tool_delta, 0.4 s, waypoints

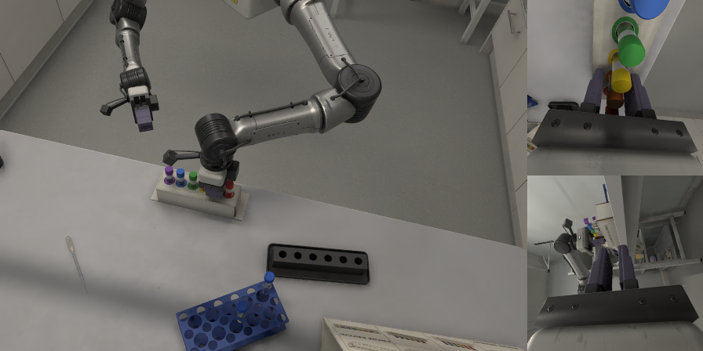R -251 939 825, 30 1 -95, 0 100 1, 13. L -39 857 576, 0 100 0, 22 0 97, 30. Base. Camera 937, 7 81 58, 100 -8 0

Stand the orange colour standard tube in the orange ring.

L500501484500500500502
